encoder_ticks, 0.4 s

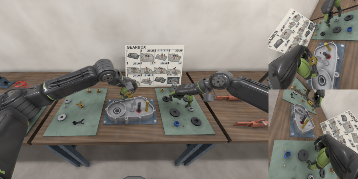R joints 76 65 -80 103 97 -54 -22, 480 -241 93, 0 0 -100, 56 83 0, 44, tips 15 6 120, 15 87 121, 6 44 74, -10 40 66, -21 39 59. L joints 77 31 -73 105 65 -72 30, 491 25 134, -3 3 -100, -74 67 4, 16, tips 17 -25 106, 17 -68 107, 6 -45 64, -10 -42 58, -22 -41 52. Torso joints 340. Base. Head 0 43. Camera 106 -1 545, 73 0 -68, 0 -100 0
2917,2788,1138,3223,3153,1432,1794,44,15,6,120,15,87,121,6,44,74,-10,40,66,-21,39,59,2928,2402,1217,3239,2788,1229,2384,16,17,-25,106,17,-68,107,6,-45,64,-10,-42,58,-22,-41,52,340,0,0,2048,2048,2538

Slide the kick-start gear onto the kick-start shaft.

2916,2789,1138,3223,3153,1433,1794,44,15,6,120,15,87,121,6,44,74,-10,40,66,-21,39,59,2946,2271,1184,3193,2712,1188,2529,2,16,-28,106,18,-63,106,6,-44,65,-10,-41,58,-21,-41,53,340,0,0,2048,2049,2538
